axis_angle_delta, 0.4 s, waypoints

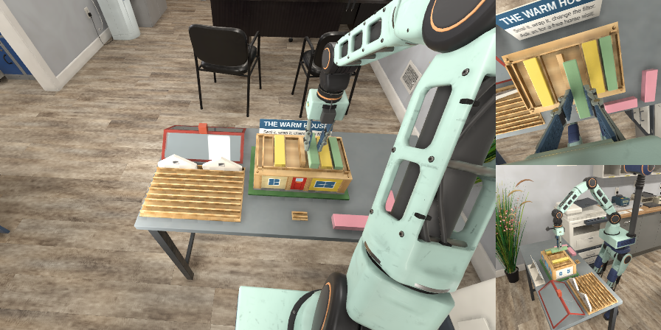R 534 -30 184, 0 0 -100, 2 -100 0, 27. Base. Camera -4 140 730, 63 5 -78, 7 -100 0

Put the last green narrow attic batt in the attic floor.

position: 1.7 9.3 -0.2; rotation: 0.69 -0.50 -0.53 0.5; gripper: 2.2
base: 0.0 0.0 0.0
